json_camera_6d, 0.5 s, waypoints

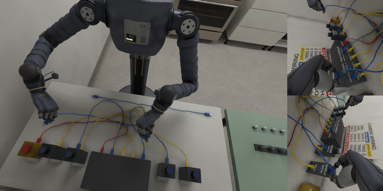R -444 110 635, -37 85 38, 87 46 -17, 3, tips 15 35 124, 17 61 126, 7 45 63, -10 43 56, -22 41 51. L 12 184 629, 9 93 37, 97 -16 16, 3, tips 15 -36 125, 16 -62 127, 7 -45 63, -10 -43 56, -22 -42 51. Base. Camera 850, 7 -48 -87
{"right": {"position": [-0.444, 0.110, 0.635], "rotation": [0.322, -0.266, 0.908, 0.870, 0.461, -0.174], "gripper": 0.003, "thumb": [0.015, 0.035, 0.124], "index": [0.017, 0.061, 0.126], "middle": [0.007, 0.045, 0.063], "ring": [-0.010, 0.043, 0.056], "little": [-0.022, 0.041, 0.051]}, "left": {"position": [0.012, 0.184, 0.629], "rotation": [-0.204, -0.343, 0.917, 0.975, -0.157, 0.158], "gripper": 0.003, "thumb": [0.015, -0.036, 0.125], "index": [0.016, -0.062, 0.127], "middle": [0.007, -0.045, 0.063], "ring": [-0.010, -0.043, 0.056], "little": [-0.022, -0.042, 0.051]}, "base": [0.000, 0.000, 0.000]}

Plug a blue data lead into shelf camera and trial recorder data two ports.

{"right": {"position": [-0.444, 0.172, 0.677], "rotation": [0.073, -0.350, 0.934, 0.985, 0.172, -0.012], "gripper": 0.000, "thumb": [0.017, 0.043, 0.121], "index": [0.017, 0.051, 0.123], "middle": [0.007, 0.045, 0.063], "ring": [-0.010, 0.043, 0.056], "little": [-0.022, 0.042, 0.051]}, "left": {"position": [-0.036, 0.237, 0.672], "rotation": [0.054, -0.352, 0.935, 0.989, 0.147, -0.002], "gripper": 0.000, "thumb": [0.018, -0.057, 0.117], "index": [0.019, -0.040, 0.118], "middle": [0.007, -0.045, 0.063], "ring": [-0.010, -0.043, 0.056], "little": [-0.022, -0.041, 0.051]}, "base": [0.000, 0.000, 0.000]}
